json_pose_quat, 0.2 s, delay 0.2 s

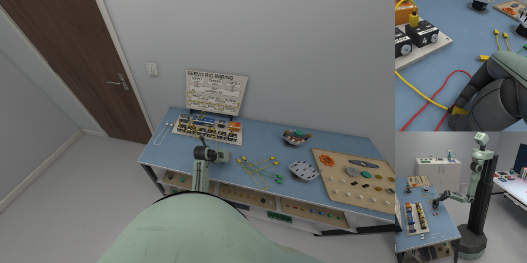R 507 -196 19, 30 2 -95, -3 -100 -3, 4, tips 19 40 149, 21 72 150, 8 53 86, -14 48 77. Base. Head -8 50. Camera 106 -10 778, 64 -9 -76, -13 -99 0
{"arm": {"position": [0.507, -0.196, 0.019], "rotation": [0.012, -0.988, 0.019, -0.151], "gripper": 0.004, "thumb": [0.019, 0.040, 0.149], "index": [0.021, 0.072, 0.150], "middle": [0.008, 0.053, 0.086], "ring": [-0.014, 0.048, 0.077]}, "base": [0.000, 0.000, 0.000], "head": [-0.133, 0.869]}

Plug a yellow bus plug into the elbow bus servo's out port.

{"arm": {"position": [0.510, -0.194, 0.019], "rotation": [-0.005, -0.985, -0.168, 0.038], "gripper": 0.000, "thumb": [0.020, 0.043, 0.148], "index": [0.021, 0.069, 0.149], "middle": [0.008, 0.053, 0.085], "ring": [-0.014, 0.049, 0.075]}, "head": [-0.131, 0.869]}
